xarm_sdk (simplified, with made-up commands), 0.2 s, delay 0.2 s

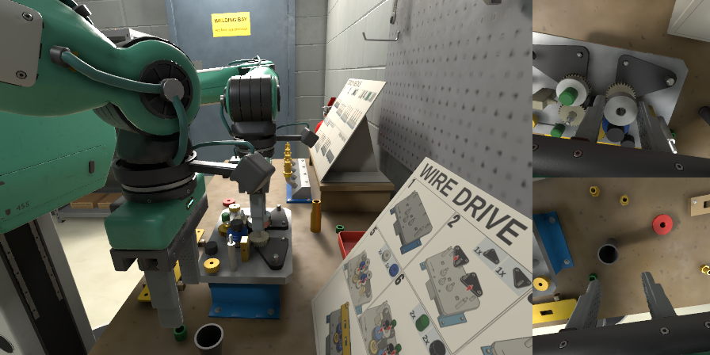R 534 -188 163, 0 0 -100, 21 -98 0, 48. L 551 35 134, 0 0 -100, 21 -98 0, 38. Base. Camera 693 -383 379, -27 90 -36, 96 27 -4
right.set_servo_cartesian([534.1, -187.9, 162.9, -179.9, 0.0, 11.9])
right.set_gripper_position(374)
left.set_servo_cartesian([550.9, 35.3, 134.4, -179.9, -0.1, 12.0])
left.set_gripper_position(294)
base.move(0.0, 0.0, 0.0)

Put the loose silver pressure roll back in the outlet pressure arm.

right.set_servo_cartesian([534.2, -187.8, 162.8, -179.9, 0.0, 11.9])
left.set_servo_cartesian([549.5, 35.1, 124.0, -179.8, -0.2, 12.0])
left.set_gripper_position(10)
base.move(0.2, -0.2, 0.0)
